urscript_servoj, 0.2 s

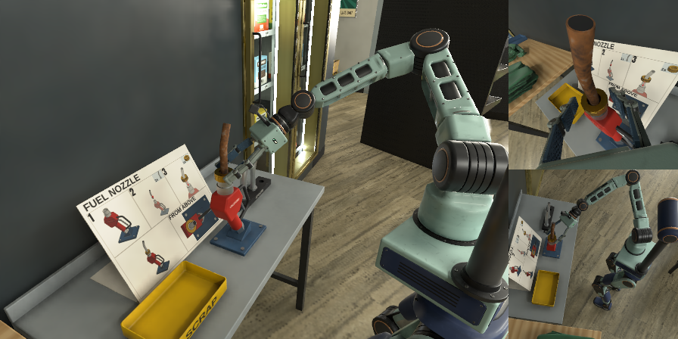R joints 49 59 76 118 -26 15 133, 522 266 285, 26 77 -58, 95 -31 1, 73. Torso joints 380. Camera -152 719 720, 68 -56 -47, -64 -77 0
servoj([0.8536, 1.0320, 1.3294, 2.0583, -0.4545, 0.2535, 2.3195])
rq_move(121)
set_torso([0.380])

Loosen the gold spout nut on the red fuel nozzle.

servoj([0.7652, 0.7445, 1.1881, 2.2361, -0.2681, -0.1205, 2.4858])
